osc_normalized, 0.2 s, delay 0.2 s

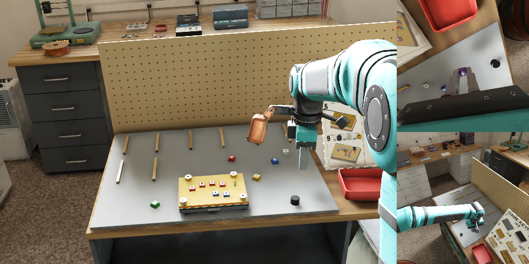R 680 -297 810, 0 1 -100, -80 60 0, 17. Base. Camera -30 287 1412, 81 -34 -49, -42 -91 -6

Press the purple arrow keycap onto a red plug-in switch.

[0.047, 0.162, 0.012, -0.002, 0.002, 0.034, 0.80, 0.000, 0.000, 0.000]
